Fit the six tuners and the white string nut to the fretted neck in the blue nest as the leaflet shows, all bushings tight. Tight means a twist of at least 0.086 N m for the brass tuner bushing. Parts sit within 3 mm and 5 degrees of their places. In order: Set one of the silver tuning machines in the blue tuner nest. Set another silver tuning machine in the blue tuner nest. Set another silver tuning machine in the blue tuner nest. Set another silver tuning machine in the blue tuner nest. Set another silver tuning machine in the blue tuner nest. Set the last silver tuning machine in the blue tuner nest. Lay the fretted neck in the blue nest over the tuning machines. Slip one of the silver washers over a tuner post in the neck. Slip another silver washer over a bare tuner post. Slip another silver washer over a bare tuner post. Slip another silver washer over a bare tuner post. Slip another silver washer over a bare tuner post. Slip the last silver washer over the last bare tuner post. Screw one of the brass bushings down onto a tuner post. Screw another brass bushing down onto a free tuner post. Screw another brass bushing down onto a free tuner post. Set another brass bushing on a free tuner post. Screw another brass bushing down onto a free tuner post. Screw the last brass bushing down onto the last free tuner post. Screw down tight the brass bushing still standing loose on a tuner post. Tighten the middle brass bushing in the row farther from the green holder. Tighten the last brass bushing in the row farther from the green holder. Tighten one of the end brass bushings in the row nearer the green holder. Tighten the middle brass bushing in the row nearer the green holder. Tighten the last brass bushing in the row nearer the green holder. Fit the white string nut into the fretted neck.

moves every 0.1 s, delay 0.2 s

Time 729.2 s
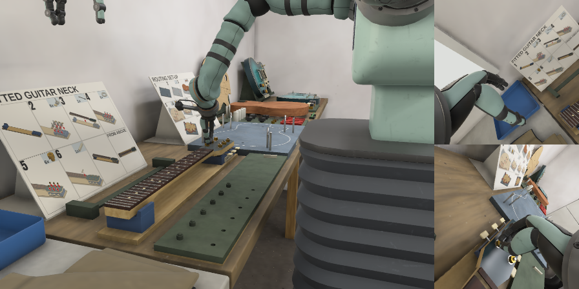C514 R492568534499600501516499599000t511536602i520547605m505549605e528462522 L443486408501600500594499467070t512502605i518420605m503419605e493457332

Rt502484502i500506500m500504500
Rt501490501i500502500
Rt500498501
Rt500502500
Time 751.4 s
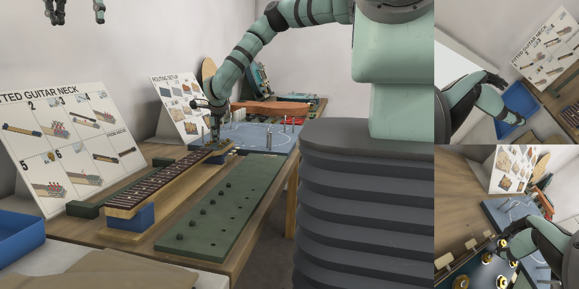C514 R498569553500600500495500600021t513523604i520556605m506556605e549471546 L443486408501600500594499467070t512502605i518420605m503419605e493457332

R501499500500461500500
R501499500500458500500e522494513
R501499500500457501500e521493511
R501499500499457501500
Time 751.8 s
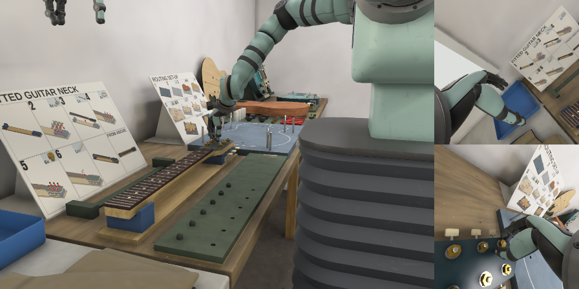C514 R498569553500600501443499582021t513523604i520556605m506556605e558469552 L443486408501600500594499467070t512502605i518420605m503419605e493457332

R502498500499458500500
R502498500500458500500
R501498500499457501500
R501499500499457500500
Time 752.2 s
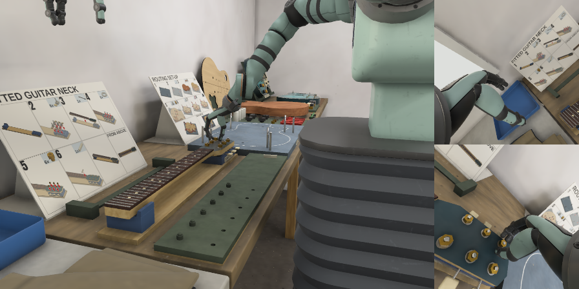C514 R498569553500600501405500530021t513523604i520556605m506556605e566467555 L443486409501600500594499467070t512502605i518420605m503419605e493457332

R501499500500458500500
R501498500499457500500
R501498500499457500500
R501499500500458500500
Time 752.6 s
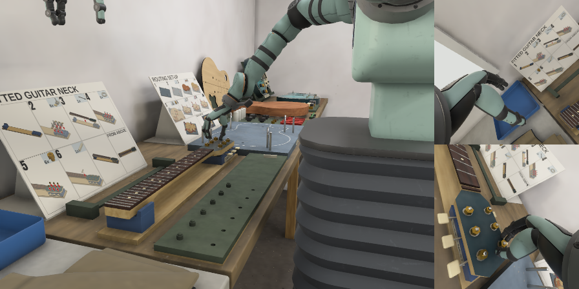C514 R498569552500600500406500465021t513523604i520556605m506556605e567469556 L443486409501600500594499467070t512502605i518420605m503419605e493457332

R501499500500458500500
R500498500499457500500
R500498499500458500500
R500498499500458500500
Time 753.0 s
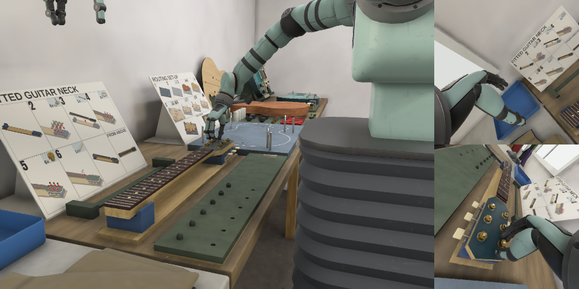C514 R499569553500600499455499411021t513523604i520556605m506556605e559477552 L443486409501600500594499467070t512502605i518420605m503419605e493457332

R500499499500459499500
R500499498501466499500
R500498498501475500500e477531469
R500498498500486500500e486523478
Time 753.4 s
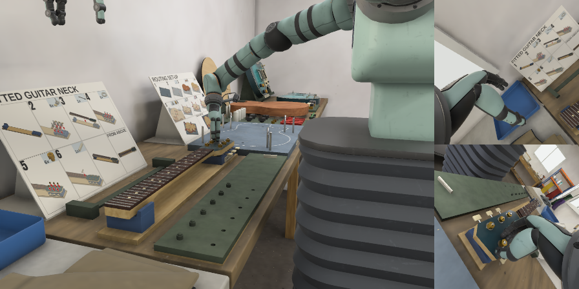C514 R499569553500600499505499400021t513523604i520556605m506556605e546489540 L443486409501600500594499467070t512502605i518420605m503419605e493457332

R501498497e494510490
hold
Rt499502500i500498500m500498500
Rt499504500i500496500m500495500
